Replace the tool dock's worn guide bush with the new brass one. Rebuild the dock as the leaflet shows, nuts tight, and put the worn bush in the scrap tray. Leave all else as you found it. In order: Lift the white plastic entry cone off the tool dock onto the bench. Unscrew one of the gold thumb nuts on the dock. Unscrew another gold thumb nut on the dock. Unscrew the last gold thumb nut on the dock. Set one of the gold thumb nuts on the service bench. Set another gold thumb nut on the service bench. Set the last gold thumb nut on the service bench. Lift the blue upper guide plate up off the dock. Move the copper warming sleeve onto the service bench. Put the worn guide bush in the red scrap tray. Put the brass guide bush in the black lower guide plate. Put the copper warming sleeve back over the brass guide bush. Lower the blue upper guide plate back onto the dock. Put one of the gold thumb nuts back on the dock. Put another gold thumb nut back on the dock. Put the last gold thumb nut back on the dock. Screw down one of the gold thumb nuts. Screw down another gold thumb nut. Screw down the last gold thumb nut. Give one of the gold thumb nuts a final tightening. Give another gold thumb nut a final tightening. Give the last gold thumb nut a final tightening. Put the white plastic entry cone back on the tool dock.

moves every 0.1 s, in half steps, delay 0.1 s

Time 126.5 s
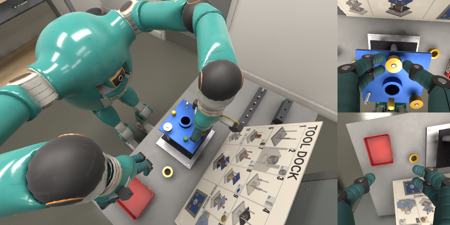C562 R471601255500600500568500573062t500460645i512539646m488539646e398559247 L520611292500600499439499421025t500522645i512480646m488479646e517568365

Lt500498500i500505500m500504500
Lt500501500i500505500m500504500
Li500499500m500504500
Lt500499500i500501500m500499500
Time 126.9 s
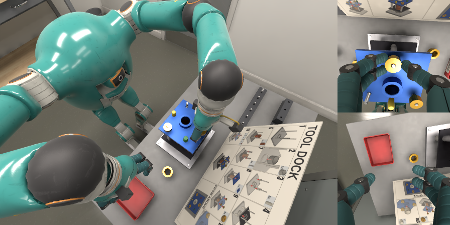C562 R471601255500600500568500573062t500460645i512539646m488539646e398559247 L520611292500600499439499421021t500521646i512484647m488483646e517568365

Lt500488496i500507497m500505498
Lt500481493i500514495m500511496
Lt500484494i500512496m500511496
L500496500t500484493i500513495m500513495
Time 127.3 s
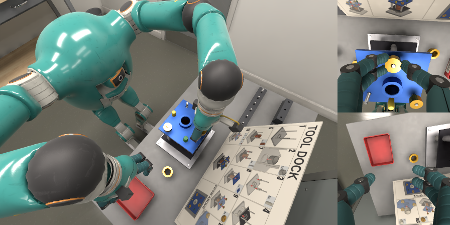C562 R471601255500600500568500573062t500460645i512539646m488539646e398559247 L519611292500600499439499421017t500518645i512485646m488484646e517568365

L500494500
L500494500
hold
hold
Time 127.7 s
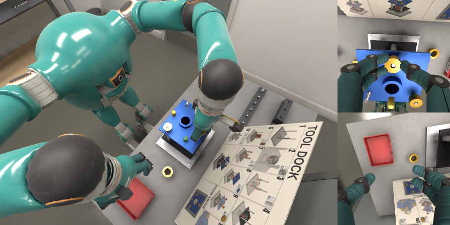C562 R471601255500600500568500573062t500460645i512539646m488539646e398559247 L519610292500600499439499421017t500518645i512485646m488484646e517567365

hold
L500482502
L500464502
L502456504
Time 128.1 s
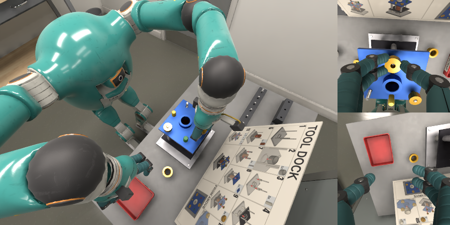C562 R471601255500600500568500573062t500460645i512539646m488539646e398559247 L520606292500600499439499421017t500518645i512485646m488484646e516566365

L506460508
L515474521
L528488535t500483493i500514495m500514495
L542496556t500481492i500516494m500516494e534492553
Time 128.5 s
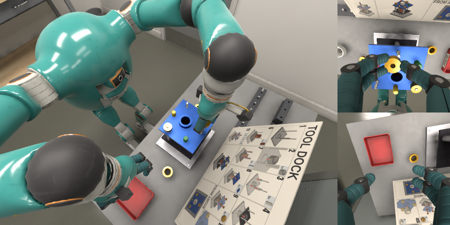C562 R471601255500600500568500573062t500460645i512539646m488539646e398559247 L523600297500600499439499421016t500518645i512485646m488484646e517563369

L555498574t500478490i500518492m500517492e543496570
L560500582t500477489m500518492e543500574
L560506582502500500500i500518492e537506574
L553526572e533516571
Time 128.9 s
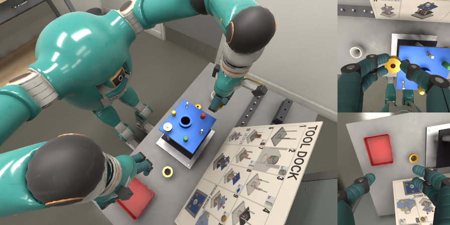C562 R471601255500600500568500573062t500460645i512539646m488539646e398559247 L535601314500600499439500421016t500518645i512485646m488484646e526563385

L543550558e531526563
L526576535e524530545
L511594516e519536527
L502602504
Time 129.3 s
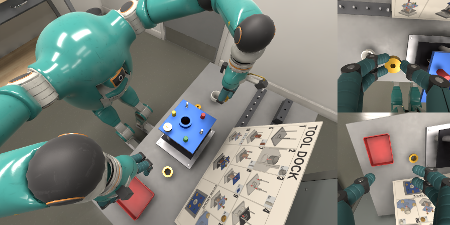C562 R471601255500600500568500573062t500460645i512539646m488539646e398559247 L542616322500600500439500421016t500518644i512485646m488484646e532570395

L500602500
L500604500
L500600500
L498588500
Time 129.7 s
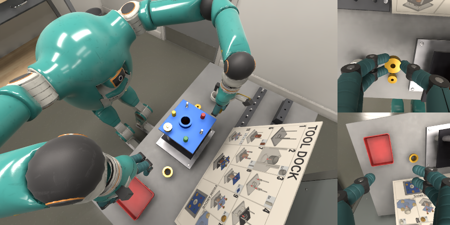C562 R471601255500600500568500573062t500460645i512539646m488539646e398559247 L542639322500600500439500421016t500518644i512485646m488484646e535580396

L498572500
L500550500
L500530500
L500514500
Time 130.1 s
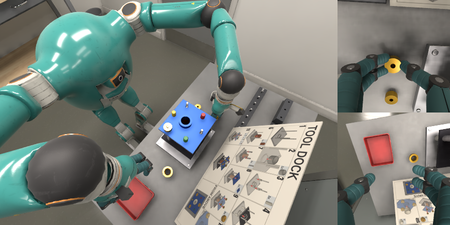C562 R471601255500600500568500573062t500460645i512539646m488539646e398559247 L542651322500600500439500421016t500518644i512485646m488484646e536586396

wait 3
Lt500488496i500509497m500509497
L500502500t500501500i500501500m500501500
Lt500502500i500499500m500499500
L500502500t500502500i500498500m500498500
Lt500503500i500496500m500496500
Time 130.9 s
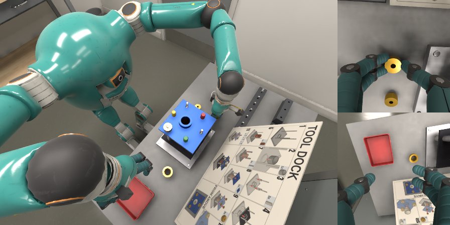C562 R471601255500600500568500573062t500460645i512539646m488539646e398559247 L542651322501600500439500420020t500520645i512484646m488483646e536586396

Lt500506500i500491500m500493500
L500498500t500507500i500490500m500491500
L500492500t500504500i500493500m500494500
L500476500i500497500
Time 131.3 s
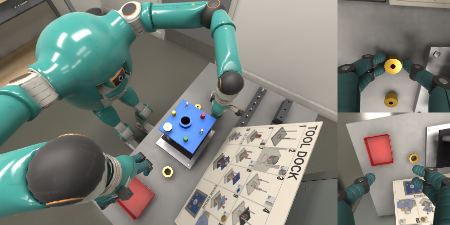C562 R471601255500600500568500573062t500460645i512539646m488539646e398559247 L542651322500600500439500421034t500526645i512475646m488476646e536586396

L500456500
L502430500
L502408500e490452498
L500398500
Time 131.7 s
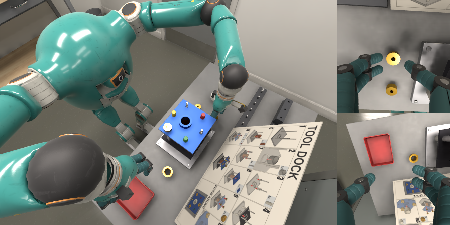C562 R471601255500600500568500573062t500460645i512539646m488539646e398559247 L542639322500600500439500421036t500527645i512474646m488474646e534579397

L500396498
L500398498
L496402498
L478410489
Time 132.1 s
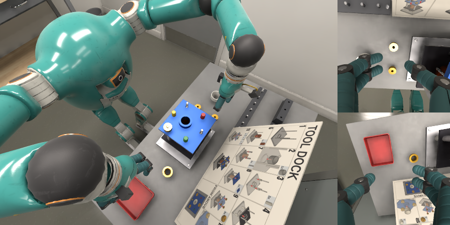C562 R471601255500600500568500573062t500460645i512539646m488539646e398559247 L542616322500600500439500421036t500527645i512474646m488474646e531569395

L457426476
L436454465
L420482455
L412496452e476484455
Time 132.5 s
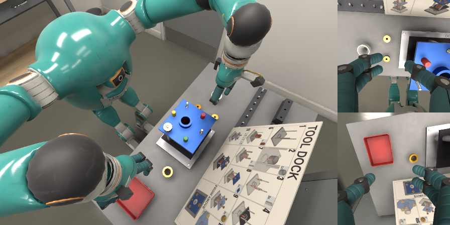C562 R471601255500600500568500573062t500460645i512539646m488539646e398559247 L531603316500600500439500421036t500527645i512474646m488474646e527564387

L410500450e472482453
L408500452
L410502452
L412500452
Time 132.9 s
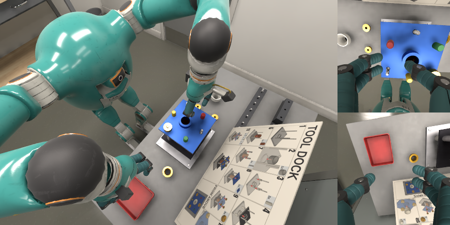C562 R471601255500600500568500573062t500460645i512539646m488539646e398559247 L511603305500600500439501421036t500527645i512474646m488474646e520561376

L418500455
L437502467
L459508478
L479520487
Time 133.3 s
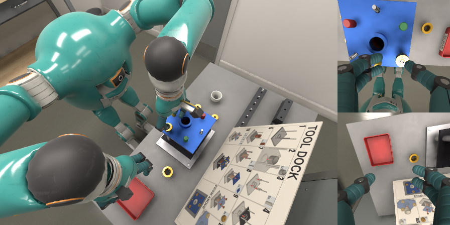C562 R471601255500600500568500573062t500460645i512539646m488539646e398559247 L495603297500600501439501421036t500527645i512474646m488474646e514560366

L492532494
L496536500
L498530500
L500518500
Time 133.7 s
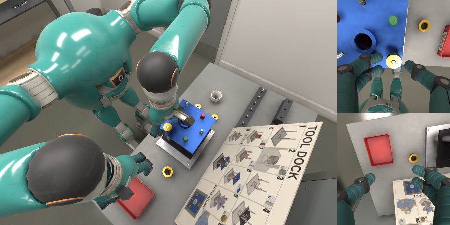C562 R471601255500600500568500573062t500460645i512539646m488539646e398559247 L493609296500600500439500421036t500527645i512474646m488474646e515563366

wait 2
L500500500
Lt500497500i500504500m500503500
Lt500496500
Li500504500m500504500
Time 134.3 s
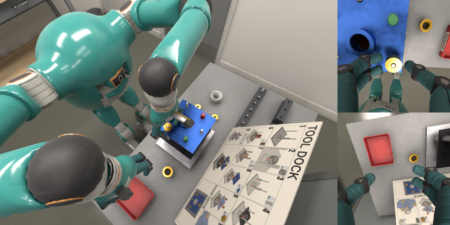C562 R471601255500600500568500573062t500460645i512539646m488539646e398559247 L493611296500600500439500421033t500526645i512475646m488475646e515564366

Lt500496500i500504500m500504500
Lt500496501i500504501m500504501
Li500504501m500504501
Lt500496500i500505500m500504500
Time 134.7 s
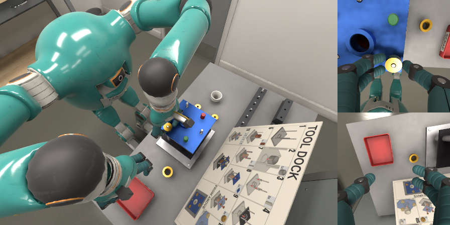C562 R471601255500600500568500573062t500460645i512539646m488539646e398559247 L493611296500600500439500421024t500521645i512480647m488479646e515563366

Lt500499500i500506500m500505500
Li500502500m500505500
Li500501499m500505500
Lm500502500
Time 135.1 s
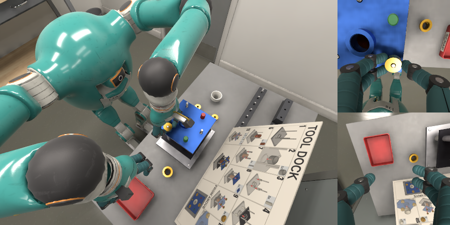C562 R471601255500600500568500573062t500460645i512539646m488539646e398559247 L493611296500600500439500421021t500521646i512482648m488484647e515563366

Lt500489496i500510496m500506497
Lt500480492i500517494m500513494
Lt500480492
hold
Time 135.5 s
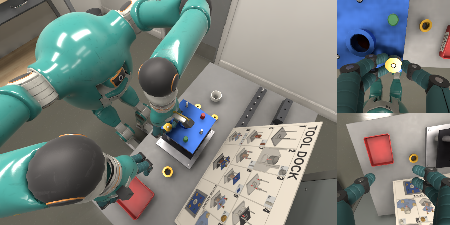C562 R471601255500600500568500573062t500460645i512539646m488539646e398559247 L493611296500600500439500421017t500519645i512484646m488485646e515564366

L500496500m500513495
L500492500t500481492
Li500516495
Lt500480491i500516494m500514494
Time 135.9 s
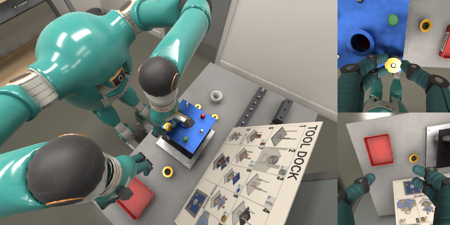C562 R471601255500600500568500573062t500460645i512539646m488539646e398559247 L493610296500600500439500421016t500518645i512484646m488485646e515563366

Li500517494
Li500517493m500515494
L500496500t500479490i500518493
L500482500m500516494
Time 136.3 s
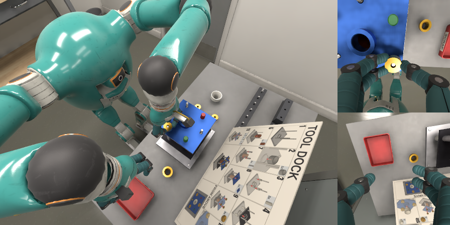C562 R471601255500600500568500573062t500460645i512539646m488539646e398559247 L493610296500600500439500421016t500518645i512484647m488486646e515563366

L500466500t500478490
L500458504i500519492m500517493
L502460510t500476488i500521491m500519491
L509474524500504500500
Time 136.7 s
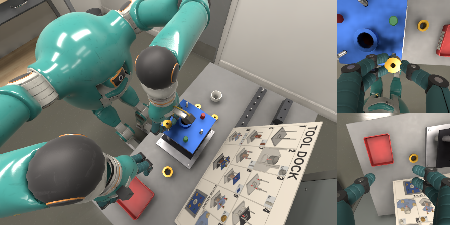C562 R471601255500600500568500573062t500460645i512539646m488539646e398559247 L493603296500600500439500421016t500518645i512484647m488485646e513559366

L516488541500508500500m500518492
L525496565500512500500
L532498585500516500500e548500582
L536500595500518502500e546500592
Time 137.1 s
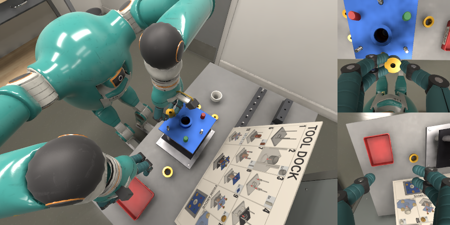C562 R471601255500600500568500573062t500460645i512539646m488539646e398559247 L497600307500600500433500425016t500518645i512484647m488486646e521559379

L536500597500518502500
L534500597502518500500
L534506595502518500500
L530526583502516500500
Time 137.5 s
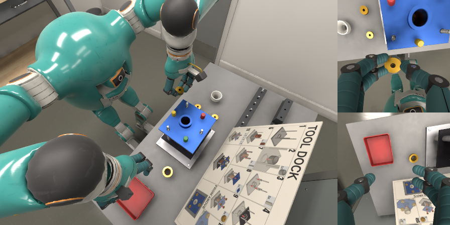C562 R471601255500600500568500573062t500460645i512539646m488539646e398559247 L504600329500600499424500435016t500518645i512484647m488485646e529561400

L525552567502514502500
L514576539e516532547
L505592516500502500500e513534523
L500600502e512536507
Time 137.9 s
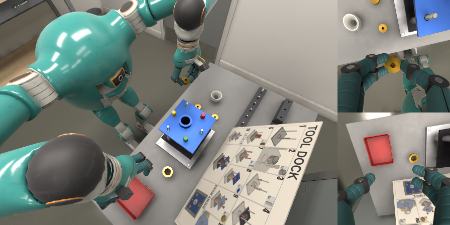C562 R471601255500600500568500573062t500460645i512539646m488539646e398559247 L509614341500600500419500442016t500518645i512484647m488485646e533568411

L500604500
L500602500
L498600500
L498588500500502500500
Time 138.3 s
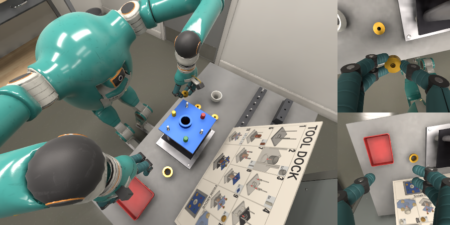C562 R471601255500600500568500573062t500460645i512539646m488539646e398559247 L509637341500600500419500442016t500518645i512484647m488485646e536578410

L498572500
L500550500
L500530502
L500514500
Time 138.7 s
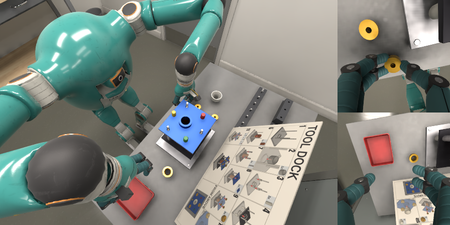C562 R471601255500600500568500573062t500460645i512539646m488539646e398559247 L509651341500600500418500442016t500518645i512484647m488485646e537584410

hold
hold
hold
L500502500t500488495i500511496m500510496
L500500500t500499500i500501500m500501500
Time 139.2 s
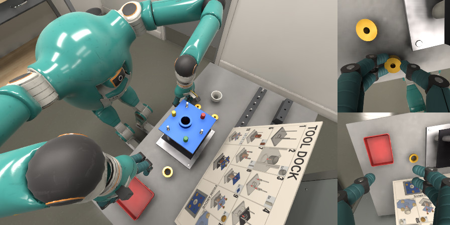C562 R471601255500600500568500573062t500460645i512539646m488539646e398559247 L509651341500600500418500442016t500518645i512484647m488485646e537585410

Lt500501500i500499500m500499500
Lt500502500i500497500m500497500
Lt500503500i500496500m500496500
Lt500508500i500491500m500490500
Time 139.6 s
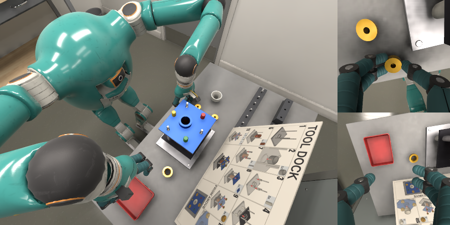C562 R471601255500600500568500573062t500460645i512539646m488539646e398559247 L509651341500600500418500442022t500521645i512481647m488482646e537585410

L502498500t500517500i500482499m500481500
L500492500t500513500i500485500m500485500
L500472500i500491500e498480502
L500450500e494468504
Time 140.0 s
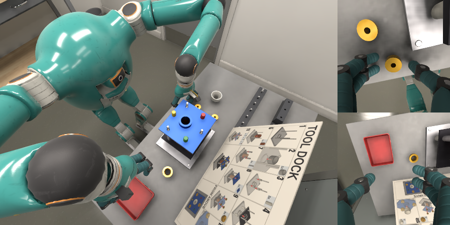C562 R471601255500600500568500573062t500460645i512539646m488539646e398559247 L509649341500600500418500442052t500535645i512465647m488466646e537583410

L502422500e492460506
L502400500e490454508
L500390500e488452505
L500390498e488456501
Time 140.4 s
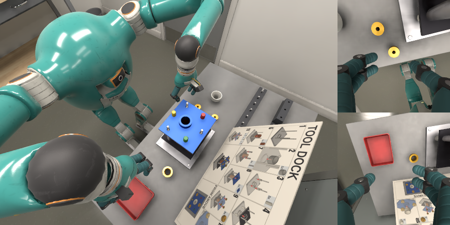C562 R471601255500600500568500573062t500460645i512539646m488539646e398559247 L509628341500600499418500442053t500536645i512465647m488465646e535573411

L500390494500498500500e486456493
L499398486500496500500e483454485
L498418458502490500500
L497444428502484500500
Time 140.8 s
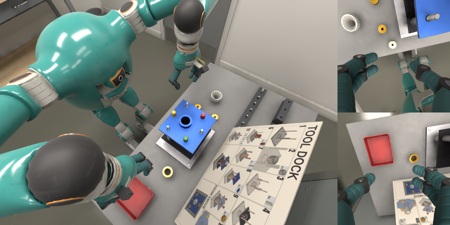C562 R471601255500600500568500573062t500460645i512539646m488539646e398559247 L509606337500600499421500439053t500536645i512465647m488465646e531564406

L496472404500480500500
L495492392500476500500
L495500392500476500500
L496502398498478498500
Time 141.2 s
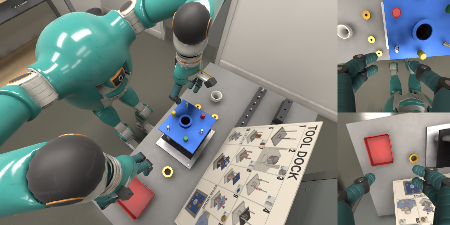C562 R471601255500600500568500573062t500460645i512539646m488539646e398559247 L508602315499600501432500427053t500536645i512465647m488465646e525562385

L497508422498482498500
L498514448498488498500
L499526472
L499538488
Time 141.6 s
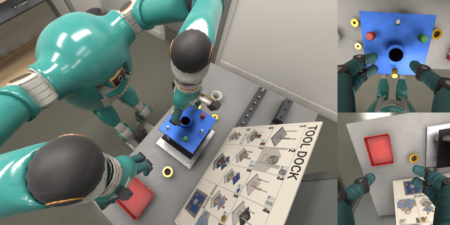C562 R471601255500600500568500573062t500460645i512539646m488539646e398559247 L507606302500600500439500421053t500536645i512465647m488465646e521563374

L500542498e508514502
L500536500e506508504
L500520500
R500500500
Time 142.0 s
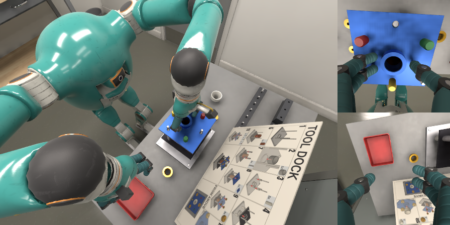C562 R471601255500600500568500573062t500460645i512539646m488539646e398559247 L507613302500600500439500421053t500536645i512465647m488465646e522566374

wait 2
Lt500495500i500505500m500505500
hold
Lt500495500i500505500m500505500
Lt500495500i500505500m500505500
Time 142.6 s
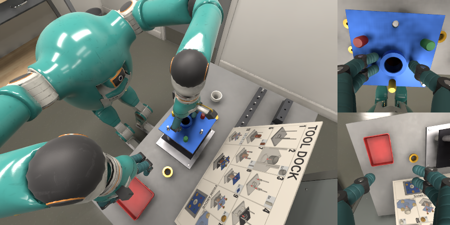C562 R471601255500600500568500573062t500460645i512539646m488539646e398559247 L507613302500600499439499421046t500532645i512469647m488469646e522566374

Lt500495500i500505500m500505500
Lt500495500i500506500m500505500
Lt500501500i500506500m500505500
Lt500493498i500506498m500505499
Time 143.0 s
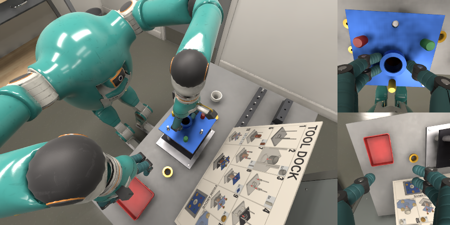C562 R471601255500600500568500573062t500460645i512539646m488539646e398559247 L507613302500600499439500421038t500530646i512474647m488474647e522566374

Lt500476491i500517494m500516495
Lt500462482i500527489m500526490
L500494500t500459478i500531487m500530487
L500484500i500532486m500531487
L500472500500498500500t500461479
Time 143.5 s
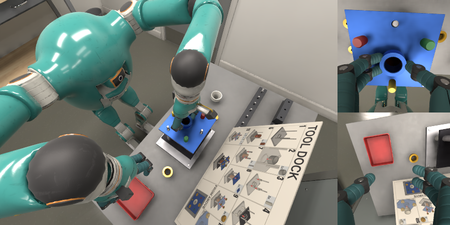C562 R471601255500600500568500573062t500460645i512539646m488539646e398559247 L507612302500600500439500421034t500526644i512474646m488475646e522565374

L500466500i500533486
L500464500
L502460500
L502450502
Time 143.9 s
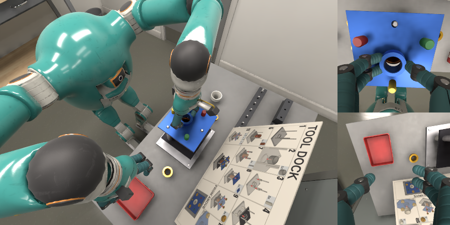C562 R471601255500600500568500573062t500460645i512539646m488539646e398559247 L507606301500600500439500421034t500526644i512474646m488475646e520562373

L502438502
L504438508
L513450519
R506502510 L528470537e510480536
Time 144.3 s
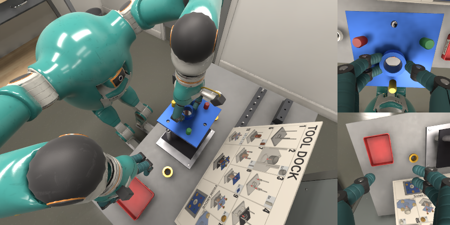C562 R471601255500600500568500573062t500460645i512539646m488539646e398559247 L508594303500600500439499421034t500526644i512474647m488475646e518557374

R521502527 L542486552e518478557
R538504550 L551494564e527490567
R555506570 L555496574e531500573
R564508581 L555498576e529506573
